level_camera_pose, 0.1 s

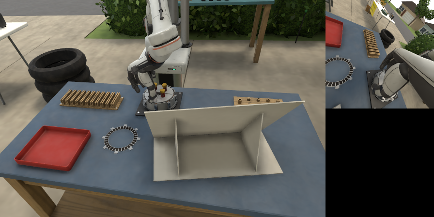R -112 512 714, 1 100 2, -66 -1 75, 40, tips 22 22 174, 22 106 168, 9 62 105, -14 57 94, -31 55 84. Base. Camera 636, -4 64 77, 100 7 0
R472628428501600502434499575040t500500500i500500500m500500500r500500500l500500500 B500500500

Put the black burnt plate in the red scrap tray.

R469629419500600501412500547029t500507486i502490488l501500499
